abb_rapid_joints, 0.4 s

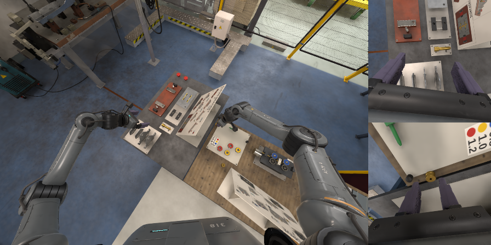R joints 54 38 -88 65 -50 -19 67, 526 -301 70, 15 2 -99, -66 74 -9, 38. L joints 24 45 -27 99 -66 -25 -127, 525 229 250, 37 -41 -84, -77 -64 -3, 94. Torso joints 682. Camera 216 -4 931, 36 -3 -93, -8 -100 0
T_ROB_R: MoveAbsJ [53.9,38.0,-87.9,65.4,-50.1,-18.7,67.4], vmax, fine, tool0;
T_ROB_R: g_MoveTo 38.1;
T_ROB_L: MoveAbsJ [23.6,44.7,-27.5,98.8,-65.7,-25.2,-127.4], vmax, fine, tool0;
T_ROB_L: g_MoveTo 94.0;
Set_torso [681.9];

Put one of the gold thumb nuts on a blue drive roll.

T_ROB_R: MoveAbsJ [53.0,33.6,-89.2,57.6,-47.3,-15.9,61.8], vmax, fine, tool0;
T_ROB_R: g_MoveTo 37.7;
T_ROB_L: MoveAbsJ [23.6,44.7,-27.4,98.8,-65.7,-25.1,-127.4], vmax, fine, tool0;
